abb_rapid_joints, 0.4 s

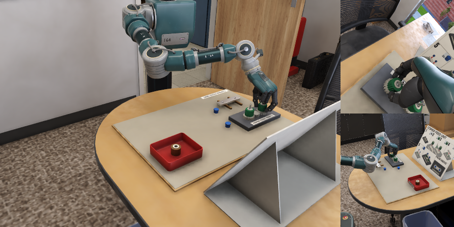R joints 73 1 -75 78 44 -73 45, 587 205 54, 0 0 -100, 87 49 0, 31, tips 15 23 124, 24 69 126, 6 68 126, -10 43 56, -22 42 51. Torso joints 530. Base. Camera 1387 -448 566, -82 29 -49, 32 95 1
MoveAbsJ [72.9,1.4,-74.8,78.0,44.0,-73.3,44.9], vmax, fine, tool0;
g_MoveTo 31.1;
Set_thumb [14.9,22.6,124.4];
Set_index [24.1,69.1,125.7];
Set_middle [5.8,68.5,125.6];
Set_ring [-10.4,42.8,56.1];
Set_little [-22.1,42.1,51.0];
Set_torso [530.1];
Set_base [0.0,0.0,0.0];

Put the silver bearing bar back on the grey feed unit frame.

MoveAbsJ [73.0,1.3,-74.8,78.0,44.0,-73.4,44.9], vmax, fine, tool0;
g_MoveTo 41.2;
Set_thumb [14.9,18.7,124.4];
Set_index [24.0,74.8,125.7];
Set_middle [5.8,74.9,125.5];
Set_ring [-10.3,41.1,64.2];
Set_little [-21.3,39.5,58.0];
Set_base [0.0,-0.1,0.0];
